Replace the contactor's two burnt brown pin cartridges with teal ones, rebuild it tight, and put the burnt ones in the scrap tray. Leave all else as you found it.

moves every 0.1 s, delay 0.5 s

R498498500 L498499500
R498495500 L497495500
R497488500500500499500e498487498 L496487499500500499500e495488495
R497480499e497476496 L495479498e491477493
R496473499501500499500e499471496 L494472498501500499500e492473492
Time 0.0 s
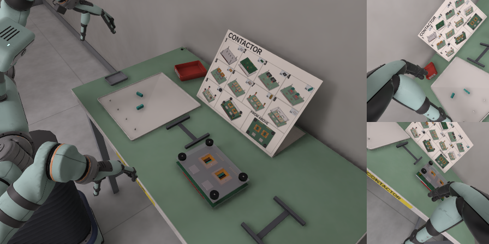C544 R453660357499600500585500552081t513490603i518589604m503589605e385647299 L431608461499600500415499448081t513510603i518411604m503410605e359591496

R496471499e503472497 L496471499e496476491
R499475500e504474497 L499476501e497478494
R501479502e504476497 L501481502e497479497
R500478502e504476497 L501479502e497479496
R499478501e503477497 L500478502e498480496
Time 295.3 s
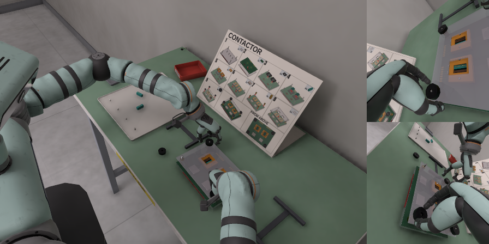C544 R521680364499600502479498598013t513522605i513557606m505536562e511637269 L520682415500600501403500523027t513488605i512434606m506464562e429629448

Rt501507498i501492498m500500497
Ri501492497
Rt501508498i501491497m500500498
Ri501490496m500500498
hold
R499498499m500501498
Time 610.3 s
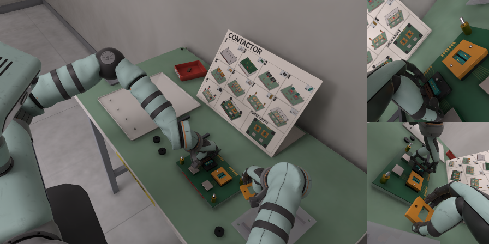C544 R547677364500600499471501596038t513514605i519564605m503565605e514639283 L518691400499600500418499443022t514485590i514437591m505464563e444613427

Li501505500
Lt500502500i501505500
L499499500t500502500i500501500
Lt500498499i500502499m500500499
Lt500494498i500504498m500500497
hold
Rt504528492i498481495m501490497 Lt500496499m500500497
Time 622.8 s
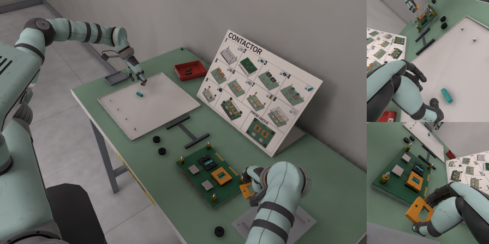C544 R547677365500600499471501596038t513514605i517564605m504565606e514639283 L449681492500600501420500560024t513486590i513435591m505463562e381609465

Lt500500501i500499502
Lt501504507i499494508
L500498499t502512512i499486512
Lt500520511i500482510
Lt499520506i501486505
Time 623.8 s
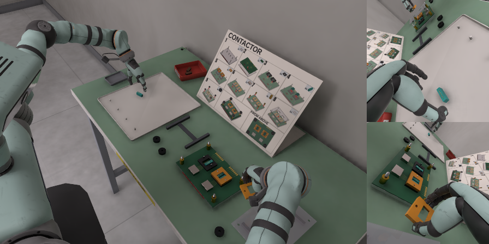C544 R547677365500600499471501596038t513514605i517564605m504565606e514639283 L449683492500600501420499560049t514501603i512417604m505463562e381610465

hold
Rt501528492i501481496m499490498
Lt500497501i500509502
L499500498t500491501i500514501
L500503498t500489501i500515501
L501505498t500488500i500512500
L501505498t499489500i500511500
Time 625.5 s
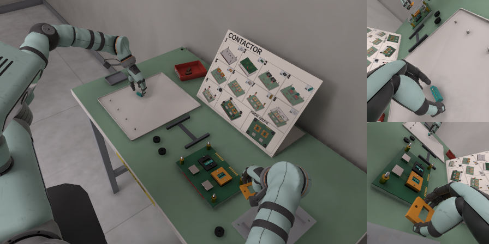C544 R547677365500600499471501596038t511514604i519564606m503565606e514639283 L450690491500600501420499560029t513491605i513436605m505463562e383614466

hold
hold
hold
hold
L500498497
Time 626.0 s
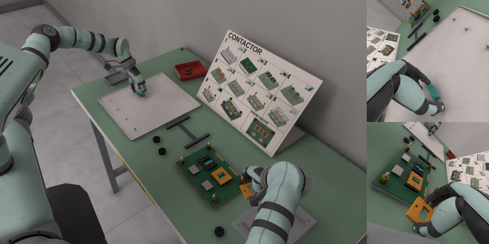C544 R547677365500600499471501596038t512514604i518564605m502565606e514639283 L450691491500600501420499560024t513486605i513436605m505463562e383614466

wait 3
L500498500
hold
hold
L499498499
hold
hold
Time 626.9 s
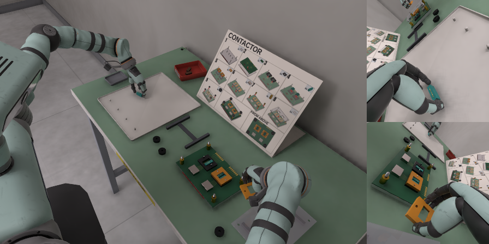C544 R547677365500600499471501596038t512514604i518564605m502565606e514639283 L450691491500600501420499560024t513486605i513436605m505463562e383614466

Lt500497500i500503500
Lt500495500i500505500
Li500505500
Lt500495500i500505500
Lt500495500i500505500
Lt499499500i500502500
Lt500495499i501506499m500500499
Lt500491498i501509498m500500497
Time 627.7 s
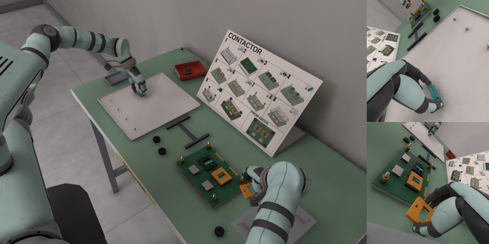C544 R547677365500600499471501596038t512514604i518564605m502565606e514639283 L450691491500600501420499560018t513482605i513440605m505463562e383614466

Lt501489497i502511497
Li501511497m500500497
Lt501488497i501513497m500500497
Li501512497
Lm500500497
hold
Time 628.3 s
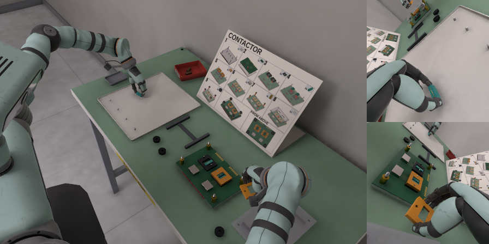C544 R547677365500600499471501596038t512514604i518564605m502565606e514639283 L450691491500600501420499560015t513480605i513442606m505463561e383614466

hold
L500491499m500500498
L500482499
L502476497500499499500
L506473494499497498500m500499498
L515477489497495495500
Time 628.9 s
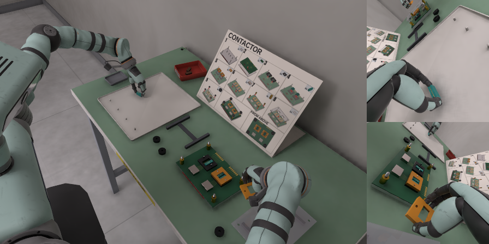C544 R547677365500600499471501596038t512514604i518564605m502565606e514639283 L450691491500600501420499560015t513480604i513443605m506463556e383614466

L524483484496492492500
L529486480495490490500
L530487478495490490500
L530488478496490490500
L530488478496490490500
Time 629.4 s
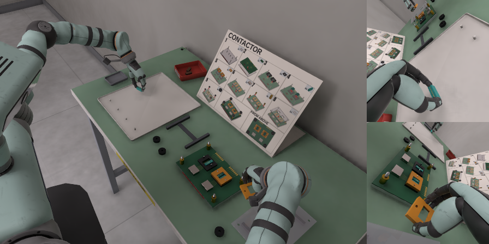C544 R547677365500600499471501596038t512514604i518564605m502565606e514639283 L453681490502600500418502558015t513480604i513443605m506462553e381610465

L529488479495490490500
L529488479495490490500
L529488479496490490500
L528490478496490491500
L523494475497489495500
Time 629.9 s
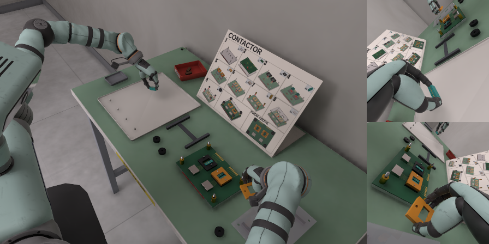C544 R547677365500600499471501596038t512514604i518564605m502565606e514639283 L470674479520598494411521541015t513480604i513443605m506462552e380609465

L518497472499488500500
L513499470499487504500
L509499468499487506500
L508499469500487507500
L509500471500486507500
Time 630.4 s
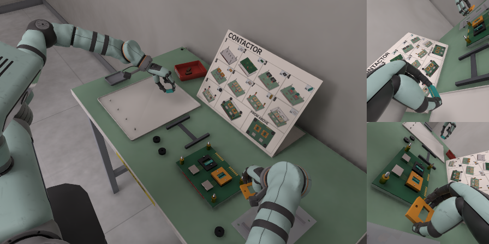C544 R547677365500600499471501596038t512514604i518564605m502565606e514639283 L485669469536593491410537524015t513480604i513443605m506462552e383610465

L509500471501486507500e540468469
L509500471501487508500e540472464
L509500471500487508500e540476460
L510501471500486507500e538481459
L511499471500487507500e534485459
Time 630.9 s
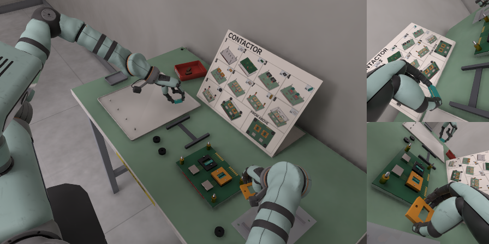C544 R547677365500600499471501596038t512514604i518564605m502565606e514639283 L494670452530595498405530498015t513480604i513443605m506462552e399591454

L510500471500488507500e532491459
L512501469499489505500e529496462
L515501467498491504500e526502468
L516502466498492504500e523507475
L517502465498492504500e521512481
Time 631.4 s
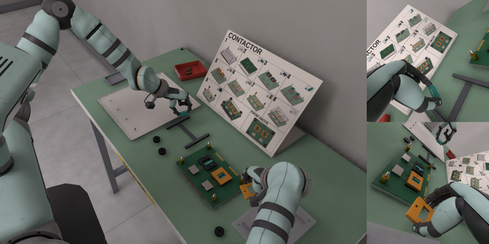C544 R547677365500600499471501596038t512514604i518564605m502565606e514639283 L499671437516599504405517472015t513480604i513443605m506462552e418579434

L516502466498493503500e520516488
L515503467498493503500e519519493
L515503467498493503500e520522494
L513506470498494503500e519522490
L509513479499496501500e517520488
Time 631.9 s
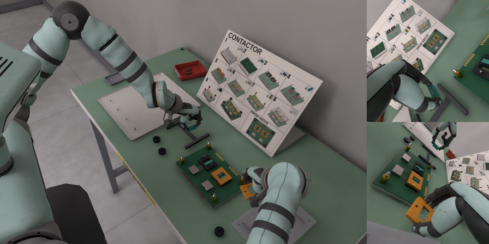C544 R547677364500600499471501596038t512514604i518564605m502565606e514639283 L506672421507600504410508456015t513480604i513443605m506462552e429578420

L505520489
L502516496
L499511500e506514504
L498505501
L498501501499500500500
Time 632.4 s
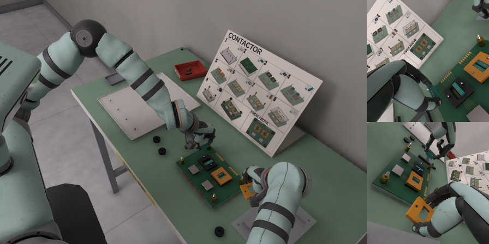C544 R547677364500600499471501596038t512514604i518564605m502565606e514639283 L516676401499600501417499444015t513480604i513443605m506462552e441589412

Rm502489497 L499498500
hold
hold
L498499501
L498501502500499500500
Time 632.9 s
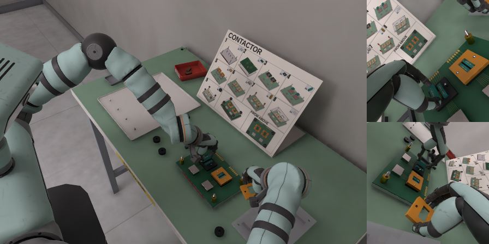C544 R547677364500600499471501596038t512514604i518564605m502565606e514640283 L517683399499600501418500443015t513480604i513443605m506462552e444594412

L499502502
L499502502
L498502501
L498502500
L498501500
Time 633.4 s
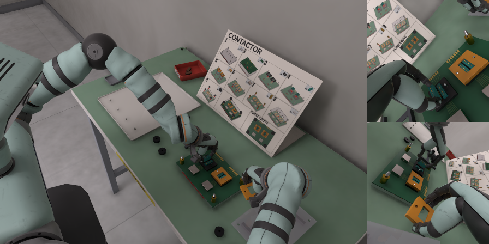C544 R547677364500600500471501596038t512514604i518564605m504565606e514639283 L517683399499600500418499443015t513480604i513443605m506462552e444594412

hold
hold
L499499501
hold
L498499500
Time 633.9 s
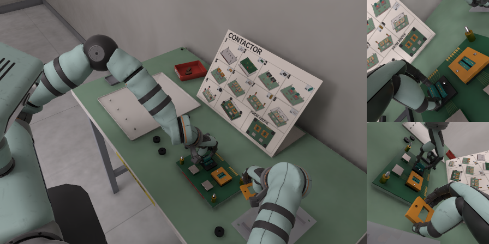C544 R547677364500600500471501596038t512514604i518564605m504565606e514639283 L517685400499600500418499443015t513480604i513443605m506462552e444595412

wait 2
Rt504528492m499490497 L498499499500499500500
hold
L499499500
hold
L498500500
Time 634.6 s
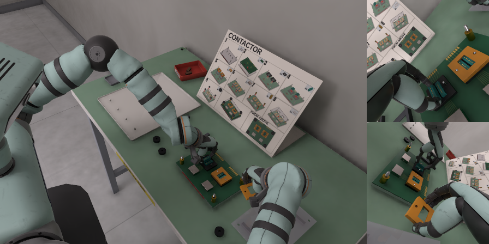C544 R547677364500600500471501596038t512514604i518564605m504565606e514639283 L517686400499600500418499443015t513480604i513443605m506462552e444595412

hold
L498500500
L499501501
hold
L498498500
hold
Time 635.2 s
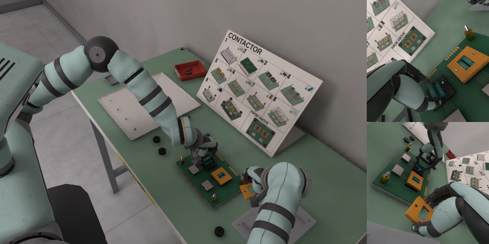C544 R547677364500600500471501596038t514514604i518564605m503564605e514639283 L517686400499600500419499442015t513480604i513443605m506462552e445596412

L499499500
hold
hold
Rt501528492
hold
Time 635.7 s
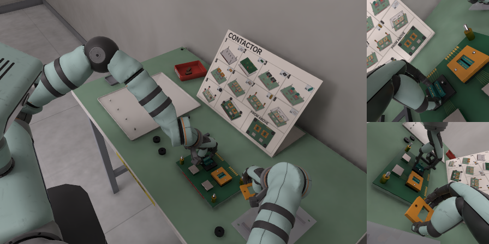C544 R547677364500600500471501596038t514514604i518564605m503564605e514639283 L517686400499600500419499442015t513480604i513443605m506462552e445596412

hold
L499499501
hold
hold
hold
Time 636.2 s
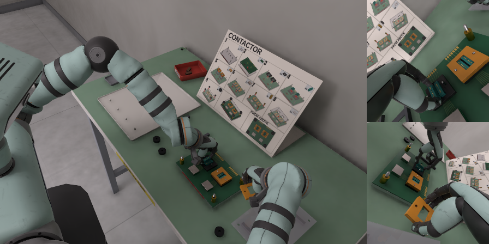C544 R547677364500600500471501596038t513514604i518564605m503564605e514639283 L517686400499600500419499442015t513480604i513443605m506462552e445596412

L498499500
hold
L498499501
hold
L498499500
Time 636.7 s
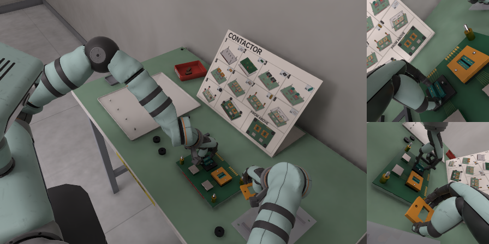C544 R547677364500600500471501596038t513514604i518564605m503564605e514639283 L518687400499600500419499442015t513480604i513443605m506462552e445596412

L498500500
hold
hold
hold
L499500500
hold
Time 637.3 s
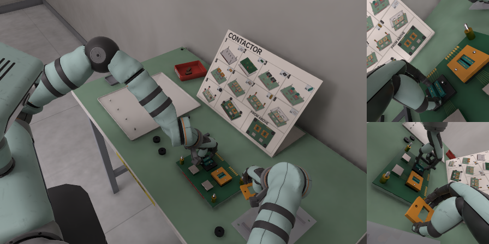C544 R547677364500600500471501596038t513514604i518564605m503564605e514639283 L517687400499600500419499442015t513480604i513443605m506462552e445596412

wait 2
L498499501t501493499i501508498
Lt500498500i500502500
Lt500501500i500499500
Lt500501500i500498500
Lt500501500i500497500
Lt500502500i500497500
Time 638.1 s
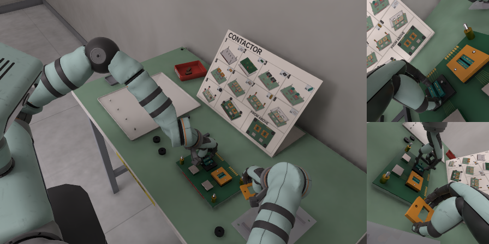C544 R547677364500600500471501596038t513514604i518564605m503564605e514639283 L517687400499600500419499442015t513480604i513443605m506462552e445596412

L498497500t500505500i500494500m500501502
L498495500t500503500i500494500m500501505
L499493500i500496500
L499492500i500499500m500500505
L498493500i500501500m500500505
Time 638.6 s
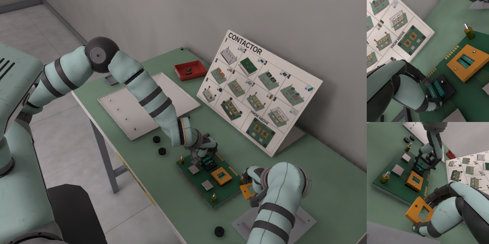C544 R547677364500600500471501596038t513514604i518564605m503564605e514639283 L517687400499600500419499442018t513482605i513441605m506462552e445596412

L498495500m500500505
hold
L499497501
hold
hold
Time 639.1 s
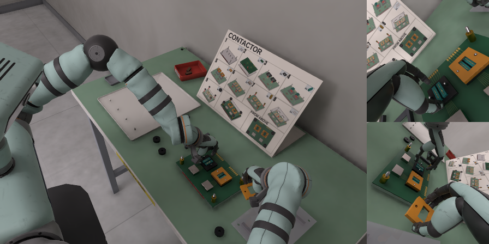C544 R547677364500600500471500596038t513514604i518564605m503564605e514639283 L517685400499600500419499442024t513485605i513435605m506463558e444595412

hold
L498499500
Lt500494500i500506500
L499500500t500488500i500511500
Lt500488500i501512500
Lt500497499i500503499
L498499501t500494498i501507498m500500499
Rt501528493m501490498 Lt500497500i500503500m499500500
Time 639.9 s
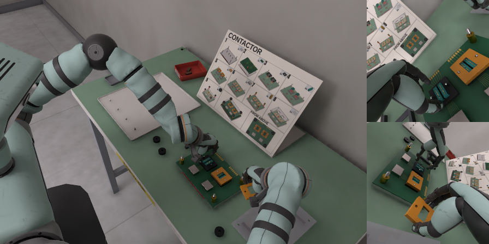C544 R547677364500600500471501596038t513514604i518564605m503564605e514639283 L517684400499600500419499442024t513486605i513436605m506463562e444594413

Lt500498500i500502500
Lt500496499i500504499m500500498
Lt500500501i500500501m500500501
Lt500499500i500501500m500500501
Lt500495499i500504499m500500499
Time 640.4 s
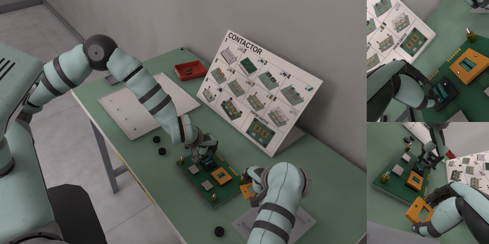C544 R547677364500600500471501596038t513514604i518564605m503564605e514639283 L518684400499600500419499442007t513475604i513447605m506463562e444595412

L498499501t499500500i500499500m500500501
Lt500501501m500500501
Lm500500501
Rt504529492m500490497 L498498501
hold
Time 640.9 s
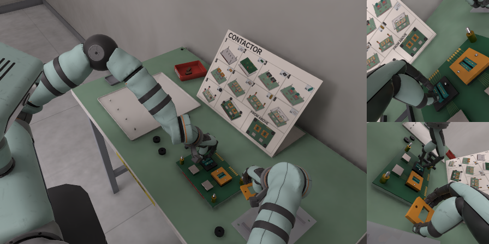C544 R547677364500600500471501596038t511513604i518564605m504565606e514639283 L517684400499600500419499442000t513470604i513452605m505463562e444595413

hold
L498501500
L498503500
L499503500
L499503500
L498504500
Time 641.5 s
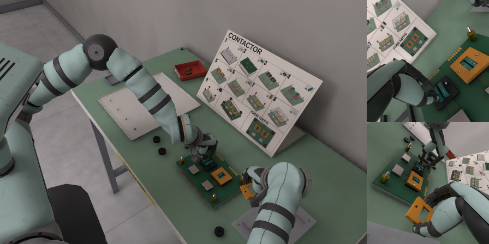C544 R547677364500600500471500596038t511513604i518564605m504565606e514639283 L517685401499600500419499442002t513471605i513450605m505463563e444595413

L498505500
hold
L499504501
Lt500501499
Lt500501500
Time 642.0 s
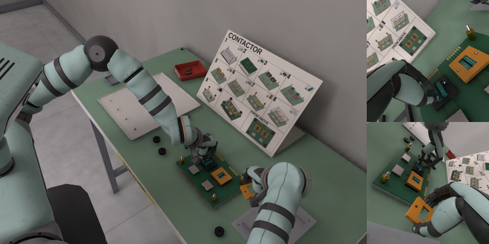C544 R547677364500600500471500596038t512513605i518564605m504564606e514639283 L517686400499600500419499442002t513471605i513450605m505463563e444596413

Rt505529492 Lt500501500i499500501
L498504500
Lt500495499i500503499m500500499
Lt501490497i501508497m500500497
L498503500t501492498i501506498m500500498
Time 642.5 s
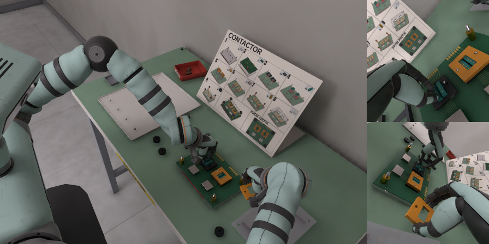C544 R547677364500600500471500596038t512513605i518564605m504564606e514640284 L517686400499600500419499442002t513471605i513450605m505463563e444596413

L498496500t500502500i500497500
L499487500t500516502i499482502m500500501
L498475501500501500500t500524502i499475502
L494468504500503500500t500521501i499479501m500500502
R496498501500503500500t501529492 L487477512500508500500
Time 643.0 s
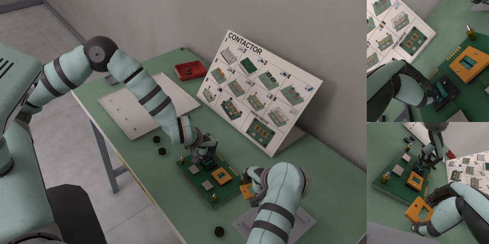C544 R547677364500600500471501596038t514513605i518564605m504564605e514640283 L517686401499600500419499442000t513467603i514456604m505463561e444596413

R494498503500506500500 L479490520500513500500
R493498505500508500500 L475497525500515500500
R492498507500511500500 L474499526500516500500e476497534
R491498509500513500500 L474498525500516500500
R490498510500513500500 L474498524500516500500e471506539
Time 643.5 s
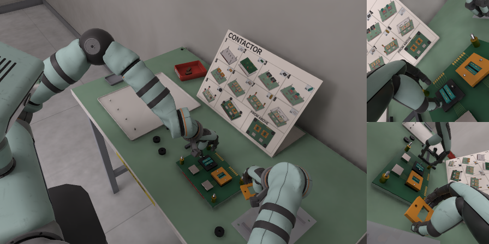C544 R547677364500600500471500596038t514513605i518564605m504564605e514639283 L517677401499600500417499444025t513486605i513434606m505463561e441591415

R489498511500514500500 L474498524499516501500e469512540
R488498511500514499500 L474498525499516501500
R488499511501513499500 L475500525500516500500
R489499511501513500500 L476499524500516500500e470509523
R489499511500514500500 L476500520500516501500e471513522
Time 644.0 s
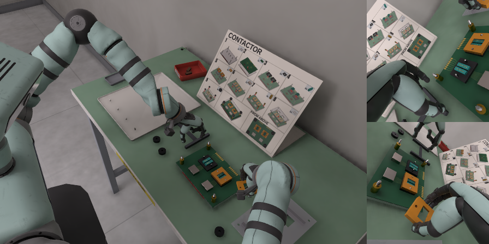C544 R544677368500600499489501599038t513513605i518564605m504564605e514639280 L505675414500600501405500469033t513492605i513429606m505463562e427587433

R489499511500514500500 L478501516500516501500e474514519
R489498511500514500500 L479501513500516500500e477514515
R489498511500514500500 L481500510500517500500e479515514
R489498511501513500500 L483500508500515500500
R489498511501513500500 L486499507500513500500
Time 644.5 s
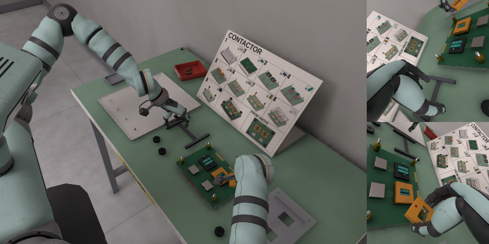C544 R538677374500600500515500599038t513513605i518564605m504564605e514636280 L491674427500600501400500500033t513492605i513429606m505463562e408591451

R489499510500514500500 L489501504500510501500
R490498511500514500500 L493500503500506500500
R490499512500514500500 L497500501500503500500
R488500513500514500500
R486500515500513500500 L499498499
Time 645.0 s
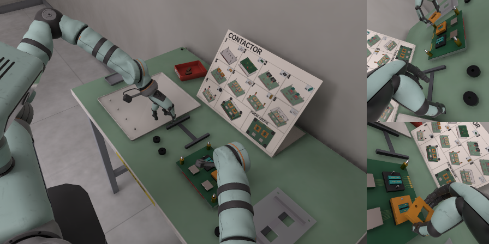C544 R533677380500600500541500591038t513513605i518564605m504564605e515633285 L481675434500600501404500530033t513492605i513429606m505463562e394599459

R483501518500513500500
R482502521500514499500
R483505521500513499500
R487508516500510500500
R491510510501507500500
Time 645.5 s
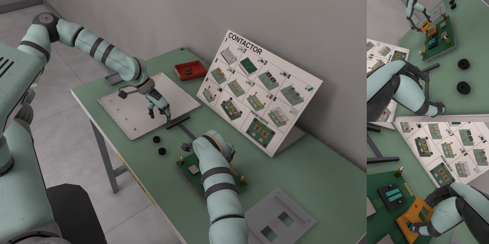C544 R527677387500600500564500577038t513513605i518564605m504564605e515632294 L477676436500600500408500540033t513492605i513429606m505463562e391603462

R496510504
R499509499
R499504498500500500500
hold
hold
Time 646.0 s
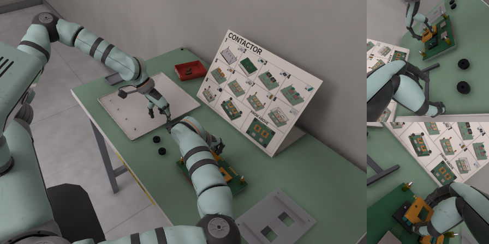C544 R518680398500600499580500560038t513513605i518564605m504564605e513632310 L477676436500600500408500540033t513492605i513429606m505463562e390603462

hold
hold
R500499498 L500499497
R501499497
L500498498
hold
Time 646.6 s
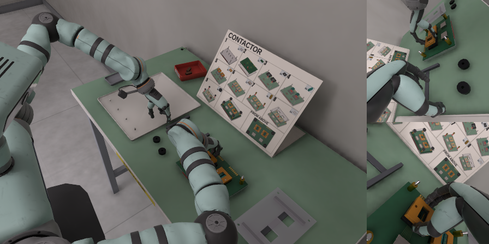C544 R517684399500600500582500557038t513513605i518564605m504564605e512634312 L477676436500600500408500540033t513492605i513429606m505463562e390603462

hold
hold
hold
hold
R499498499501500501500
R499498499502500501500
